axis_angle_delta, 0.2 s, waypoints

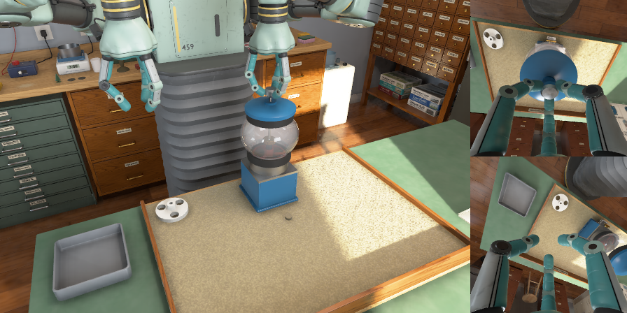R 498 -223 1137, 0 0 -100, -5 100 0, 36, tips 0 -26 147, 22 13 147, -22 13 147. L 455 65 1095, 0 0 -100, -66 75 0, 23, tips 0 21 146, 16 -9 146, -17 -9 146. Base. Camera 1120 -246 1393, -80 26 -55, 33 94 -3

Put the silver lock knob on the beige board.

right gripper: 3.6; index: 0.0 0.0 0.0; middle: 0.0 0.0 0.0
left position: -0.1 0.2 1.8; rotation: 0.09 0.12 -0.99 0.5; gripper: 0.8; thumb: 0.0 -1.0 -0.4; index: -1.0 0.8 -0.5; middle: 1.0 0.8 -0.5
base: 0.0 0.0 0.0
